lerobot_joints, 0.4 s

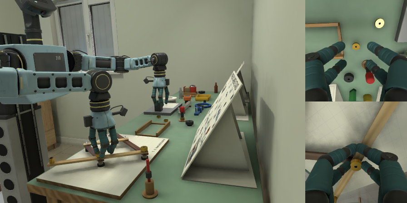R joints 80 60 -89 111 -98 85 -90, 443 -240 44, 0 0 -100, 78 -63 0, 0, tips 19 -4 130, 19 7 130, -19 16 131, -19 -17 130. L joints 78 47 -74 85 -99 96 114, 536 260 92, -1 0 -100, 21 98 0, 36, tips 19 26 131, 19 -26 131, -19 -26 131, -19 26 131. Torso joints 630. Base. Camera 743 -838 326, -22 96 -20, 98 21 -5
{"right_j1.pos": 79.8, "right_j2.pos": 59.9, "right_j3.pos": -89.0, "right_j4.pos": 111.0, "right_j5.pos": -97.8, "right_j6.pos": 84.6, "right_j7.pos": -89.7, "right_grip.pos": 0, "right_thumb_x.pos": 18.5, "right_thumb_y.pos": -3.9, "right_thumb_z.pos": 129.8, "right_index_x.pos": 18.6, "right_index_y.pos": 6.7, "right_index_z.pos": 130.4, "right_middle_x.pos": -18.6, "right_middle_y.pos": 15.7, "right_middle_z.pos": 130.6, "right_ring_x.pos": -18.6, "right_ring_y.pos": -17.0, "right_ring_z.pos": 130.5, "left_j1.pos": 77.6, "left_j2.pos": 46.9, "left_j3.pos": -74.5, "left_j4.pos": 84.9, "left_j5.pos": -98.9, "left_j6.pos": 95.7, "left_j7.pos": 114.1, "left_grip.pos": 32, "left_thumb_x.pos": 18.6, "left_thumb_y.pos": 26.0, "left_thumb_z.pos": 131.3, "left_index_x.pos": 18.6, "left_index_y.pos": -25.9, "left_index_z.pos": 131.1, "left_middle_x.pos": -18.6, "left_middle_y.pos": -25.6, "left_middle_z.pos": 130.8, "left_ring_x.pos": -18.6, "left_ring_y.pos": 25.7, "left_ring_z.pos": 130.9, "t1.pos": 629.7, "forward.pos": 0.0, "left.pos": 0.0, "turn_left.pos": 0.0}

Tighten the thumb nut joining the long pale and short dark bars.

{"right_j1.pos": 79.0, "right_j2.pos": 59.8, "right_j3.pos": -87.8, "right_j4.pos": 109.6, "right_j5.pos": -97.8, "right_j6.pos": 85.0, "right_j7.pos": -70.2, "right_grip.pos": 0, "right_thumb_x.pos": 18.5, "right_thumb_y.pos": 7.0, "right_thumb_z.pos": 123.9, "right_index_x.pos": 18.6, "right_index_y.pos": -10.8, "right_index_z.pos": 120.9, "right_middle_x.pos": -18.6, "right_middle_y.pos": -3.2, "right_middle_z.pos": 122.2, "right_ring_x.pos": -18.6, "right_ring_y.pos": 2.0, "right_ring_z.pos": 122.9, "left_j1.pos": 77.6, "left_j2.pos": 46.9, "left_j3.pos": -74.5, "left_j4.pos": 84.9, "left_j5.pos": -98.9, "left_j6.pos": 95.7, "left_j7.pos": 114.1, "left_grip.pos": 32, "left_thumb_x.pos": 18.6, "left_thumb_y.pos": 25.9, "left_thumb_z.pos": 131.3, "left_index_x.pos": 18.6, "left_index_y.pos": -25.3, "left_index_z.pos": 130.9, "left_middle_x.pos": -18.6, "left_middle_y.pos": -25.4, "left_middle_z.pos": 130.9, "left_ring_x.pos": -18.6, "left_ring_y.pos": 26.4, "left_ring_z.pos": 131.6, "t1.pos": 629.7, "forward.pos": -0.1, "left.pos": 0.0, "turn_left.pos": 0.0}
